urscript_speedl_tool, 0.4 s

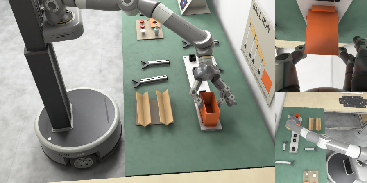R 267 984 920, 4 61 -79, 100 0 5, 55, tips 0 -41 176, 30 95 177, 0 37 178, -30 95 177. Camera 1068, -3 70 72, 100 5 0

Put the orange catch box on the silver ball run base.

speedl(in_tool([-0.017, -0.002, -0.025, 0.00, 0.00, 0.00]), a=5)
rq_move(123)
set_thumb([0.000, -0.028, 0.000])
set_index([0.000, 0.043, -0.023])
set_middle([0.000, 0.033, 0.001])
set_ring([0.000, 0.048, -0.027])
